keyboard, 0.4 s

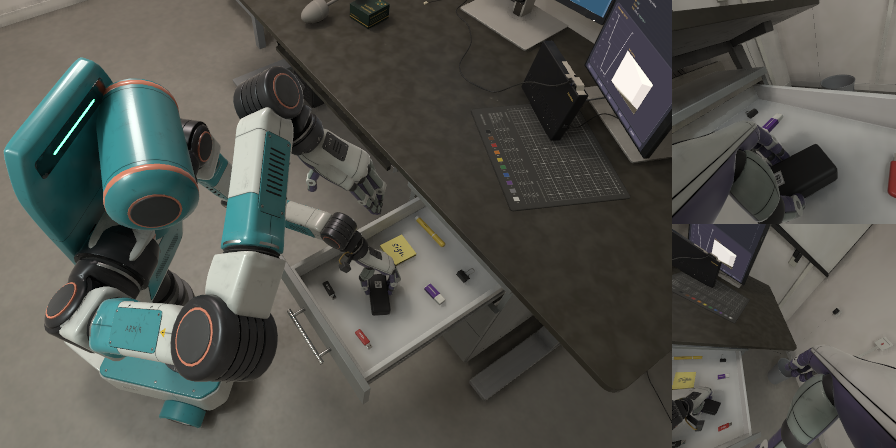R 10 630 489, 0 100 0, 98 0 -21, 93, tips 15 -10 122, 21 103 119, 4 105 123, -13 105 119, -28 101 98. L 105 1157 562, 2 94 -34, -100 0 -5, 44, tips 15 -16 122, 21 -75 123, 4 -75 123, -13 -74 119, -28 -89 104. Camera 1185, -1 83 56, 100 1 0

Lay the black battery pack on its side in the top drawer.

L> z8 thumb 0 32 8 index 0 -20 3 middle -1 -14 3 ring -1 -9 1 little 0 -5 -2
